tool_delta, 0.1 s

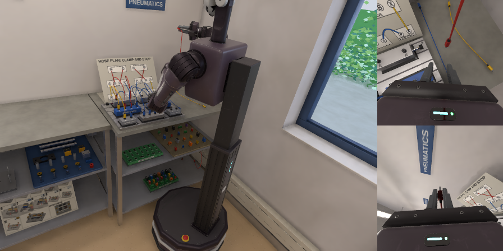R -20 258 1679, -94 0 35, 11 95 29, 13. L -12 633 1543, -6 82 56, 99 0 10, 34. Base. Camera 1612, 7 51 86, 99 -14 0

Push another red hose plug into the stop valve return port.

R500500500500500500487 L516511507500500500500 B500500500
